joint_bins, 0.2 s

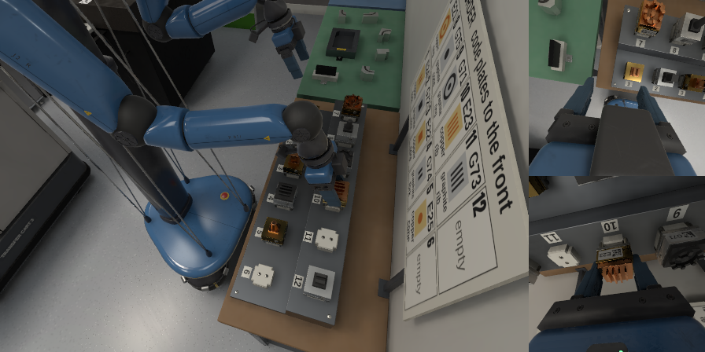R joints -17 18 79 -5 -74 13, 621 -76 109, 40 3 -91, -8 100 0, 53. L joints 13 -14 126 4 -88 -8, 425 281 169, 42 3 -91, 7 -100 0, 80. Torso joints 831. Base. Camera 622 -439 685, -25 50 -83, 93 36 -7

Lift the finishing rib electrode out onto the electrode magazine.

128 127 124 128 133 129 116 128 128 128 128 128 128 216 128 128 128 128
